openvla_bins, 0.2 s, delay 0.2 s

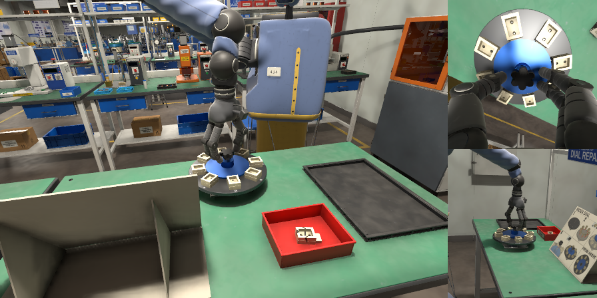R 10 7 753, 4 89 46, -77 32 -55, 62, tips 0 -43 176, 15 42 178, -15 41 178. Camera 473, -4 -89 -46

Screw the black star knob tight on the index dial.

128 128 128 128 128 128 88 128 133 128 128 123 128 128 124 128
